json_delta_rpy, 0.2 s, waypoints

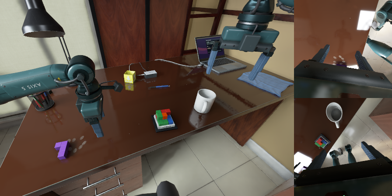R 498 -195 263, -1 0 -100, -19 -98 0, 110. L 385 217 90, 0 0 -100, -93 -36 0, 82. Base. Camera 115 12 443, 78 11 -62, 14 -99 0

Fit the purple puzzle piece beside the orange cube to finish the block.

{"right": {"position": {"x": -0.2, "y": -0.1, "z": -0.1}, "rotation": {"roll": -0.1, "pitch": 0.0, "yaw": 0.0}}, "left": {"position": {"x": -30.8, "y": 55.3, "z": -1.0}, "rotation": {"roll": 0.0, "pitch": 0.0, "yaw": 0.5}}}
